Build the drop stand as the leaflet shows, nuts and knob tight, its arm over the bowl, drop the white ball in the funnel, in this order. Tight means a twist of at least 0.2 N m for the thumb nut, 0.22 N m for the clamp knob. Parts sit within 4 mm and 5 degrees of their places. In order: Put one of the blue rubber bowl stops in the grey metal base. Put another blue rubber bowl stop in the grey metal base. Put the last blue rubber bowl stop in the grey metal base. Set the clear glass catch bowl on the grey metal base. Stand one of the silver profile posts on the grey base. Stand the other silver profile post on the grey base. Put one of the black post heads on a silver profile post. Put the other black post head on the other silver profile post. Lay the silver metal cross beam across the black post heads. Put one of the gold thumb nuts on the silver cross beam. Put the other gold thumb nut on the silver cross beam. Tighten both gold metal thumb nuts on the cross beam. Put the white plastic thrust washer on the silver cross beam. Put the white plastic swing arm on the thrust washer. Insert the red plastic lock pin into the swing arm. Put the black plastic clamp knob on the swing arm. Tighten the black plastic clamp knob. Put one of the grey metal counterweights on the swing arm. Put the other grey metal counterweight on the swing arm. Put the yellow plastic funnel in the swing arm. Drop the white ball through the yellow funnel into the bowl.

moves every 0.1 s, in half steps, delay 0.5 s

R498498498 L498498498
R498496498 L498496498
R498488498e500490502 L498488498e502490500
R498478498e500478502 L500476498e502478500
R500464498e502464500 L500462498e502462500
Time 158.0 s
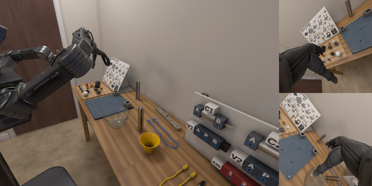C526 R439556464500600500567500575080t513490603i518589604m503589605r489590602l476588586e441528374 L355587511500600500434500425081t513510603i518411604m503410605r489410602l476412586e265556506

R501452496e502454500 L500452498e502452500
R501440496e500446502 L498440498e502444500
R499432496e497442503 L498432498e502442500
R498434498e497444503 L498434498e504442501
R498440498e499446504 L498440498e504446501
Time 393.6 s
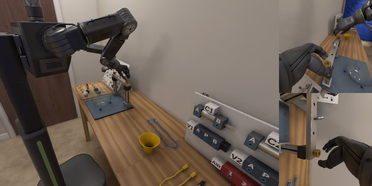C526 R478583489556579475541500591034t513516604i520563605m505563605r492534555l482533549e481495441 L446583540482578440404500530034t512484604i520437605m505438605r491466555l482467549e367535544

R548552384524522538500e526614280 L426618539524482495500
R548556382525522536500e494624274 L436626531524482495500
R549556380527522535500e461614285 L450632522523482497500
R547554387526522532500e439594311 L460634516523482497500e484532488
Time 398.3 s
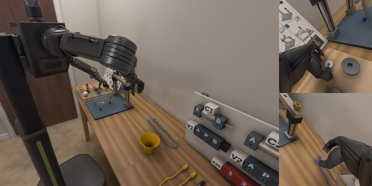C526 R496593444500600500568500573034t513516604i520563605m505563605r492534555l482533550e483519356 L415640559504597478400503497024t513485590i513434591m505464562r492466555l482467550e339555540

L498528498
L498518500
L498508500500500500500
Lt501500500
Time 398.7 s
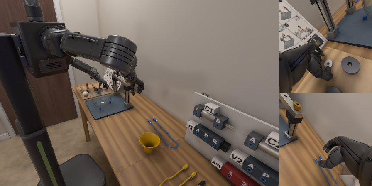C526 R496593444500600500568500573034t513516604i520563605m505563605r492534555l482533550e483519356 L415642559504597478400503497025t513486590i513435591m505464562r492466555l482467550e340556539

hold
Lt501501501
L498504498
Lt499499501i500503501
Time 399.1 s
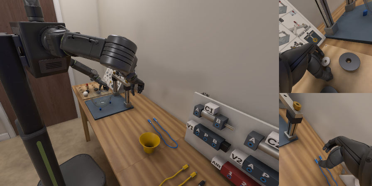C526 R496593444500600500568500573034t513516604i520563605m505563605r492534555l482533550e483519356 L415647559504597478400503497025t513487590i513434591m505464562r492466555l482467550e343559537

Lt499496500i500505500
hold
Li501505500
Li501505500
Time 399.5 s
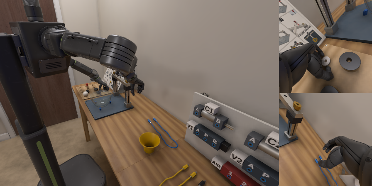C526 R496593444500600500568500573034t513516604i520563605m505563605r492534555l482533550e483519357 L415647559503597478400503497025t514487590i513434591m505464562r492466555l482467550e343560537

Lt500497500i501505500
Lt500496501i501505500
Lt500496501i500505500
Lt500496501i500502500
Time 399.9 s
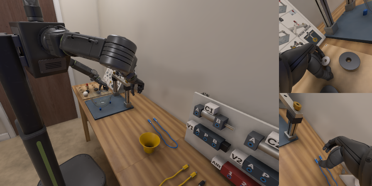C526 R496593444500600500568500573034t513516604i520563605m505563605r492534555l482533550e483519357 L415647559503597478400503497022t514485590i514439591m505464562r492466555l482467550e343560537

Lt499499500
Lt499497499i501504498m500500497r500500498l501500498
hold
Lt499496500i501505498r500500497
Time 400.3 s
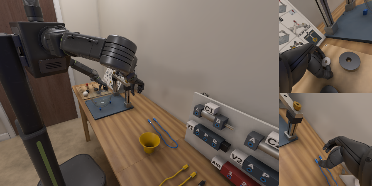C526 R496593444500600500568500573034t513516604i520563605m505563605r492534555l482533550e483519357 L415647559503597478400502497017t515483589i515444591m505464562r492466555l482467550e343560537

Lt499497500m500500497l500500498
hold
Lm500500497r500500498l500500498
hold
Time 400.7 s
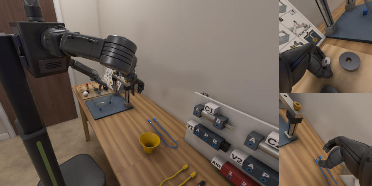C526 R496593444500600500568500573034t513516604i520563605m505563605r492534555l482533550e483519357 L415647559503597478400503497015t515481590i515445592m505464561r492466554l482467549e343560537

L500502498
L500498498m500499498r500499498l500499498
L500492498
L498486498
